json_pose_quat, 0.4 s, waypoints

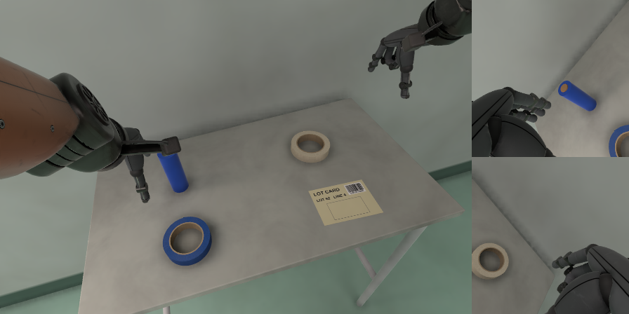R 584 -158 303, 0 0 -100, 100 0 0, 61, tips 13 -11 103, 13 89 104, 5 37 64, -9 34 56. L 531 312 277, 0 0 -100, -100 0 0, 81, tips 13 10 103, 18 -89 104, 3 -89 105, -11 -90 102. Camera 206 206 599, 69 -10 -72, -25 -96 -10
{"right": {"position": [0.584, -0.158, 0.303], "rotation": [0.000, -0.707, -0.707, 0.000], "gripper": 0.061, "thumb": [0.013, -0.011, 0.103], "index": [0.013, 0.089, 0.104], "middle": [0.005, 0.037, 0.064], "ring": [-0.009, 0.034, 0.056]}, "left": {"position": [0.531, 0.312, 0.277], "rotation": [0.000, 0.707, -0.707, 0.000], "gripper": 0.081, "thumb": [0.013, 0.010, 0.103], "index": [0.018, -0.089, 0.104], "middle": [0.003, -0.089, 0.105], "ring": [-0.011, -0.090, 0.102]}}

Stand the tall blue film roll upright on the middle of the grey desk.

{"right": {"position": [0.584, -0.157, 0.303], "thumb": [0.013, -0.010, 0.103], "index": [0.014, 0.089, 0.104], "middle": [0.005, 0.036, 0.063], "ring": [-0.009, 0.034, 0.055]}, "left": {"position": [0.577, 0.307, 0.252], "rotation": [-0.012, 0.718, -0.696, 0.010], "gripper": 0.067, "thumb": [0.013, -0.001, 0.105], "index": [0.018, -0.079, 0.106], "middle": [0.003, -0.081, 0.105], "ring": [-0.011, -0.078, 0.102]}}
